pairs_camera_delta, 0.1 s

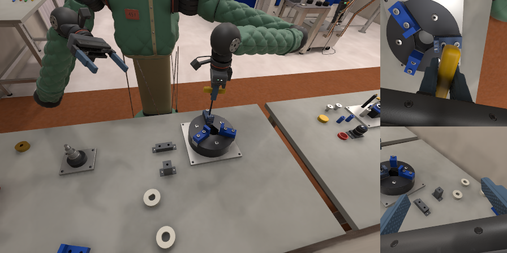R -249 -183 540, 69 72 -8, -40 30 -86, 110. L 91 -122 668, -6 64 76, 4 -76 65, 17. Camera 648, 6 -65 -76

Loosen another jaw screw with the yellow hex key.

R: position x=+0 y=+0 z=+0 rotation rx=+0.0 ry=+0.0 rz=+0.0 | L: position x=+0 y=+0 z=+0 rotation rx=-1.6 ry=+17.0 rz=+20.1 grip=-17
